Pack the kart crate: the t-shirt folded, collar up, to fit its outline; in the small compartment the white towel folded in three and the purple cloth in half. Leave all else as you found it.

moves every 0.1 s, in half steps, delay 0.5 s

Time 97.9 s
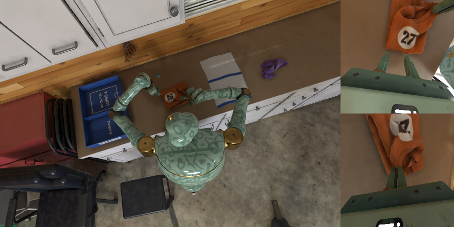C570 R498802384462585536471452583004e589773369 L448784390530595509541496409039e383765344

hold
hold
hold
L506498507501514503500
R500500500502500501500 L512500513503526508500
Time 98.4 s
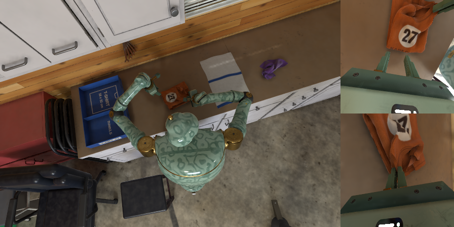C570 R500804383459582540476448582004e592777366 L448784390529595509541496409039e383765344

L517500517505534510500
R501500498502502501500 L517500517505534510500
R501498498502502501500 L518500515505536510500
R501498498504500501500 L518500515505536510500
R501500498 L520500516505536510500
R501500498504500501500 L521502517505538510500
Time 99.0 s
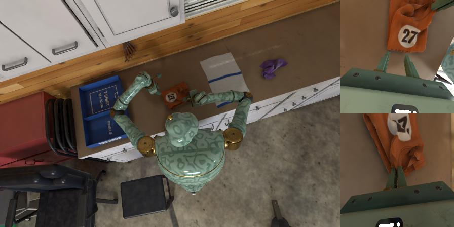C570 R500804383459582540476448582004e592777366 L449784392527596507530498405039e387765347

R501500498 L522502515505538508500
R501500498504502501500 L520502514503538508497e529490520
L521502512503538508500e524484516
R499500497504500501500 L524502511503538508500e526484516
R501500498504500501500 L524504509504540506500e528490517
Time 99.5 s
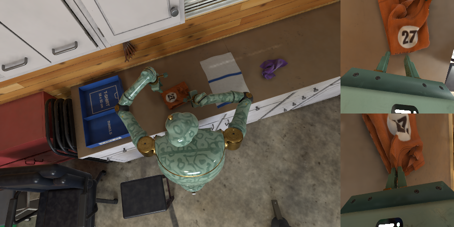C570 R500804383459581542477446581004e592778366 L454784396520598502497503400039e395763354

R501500498504502500500 L524504509502540505500e527488514
R501498498504502500500 L525504507502540505500
L526502505503538503500e527492513
R501500498504500501500 L527506502501538503500e525494512
R501500498 L529506502499538502500e527496513
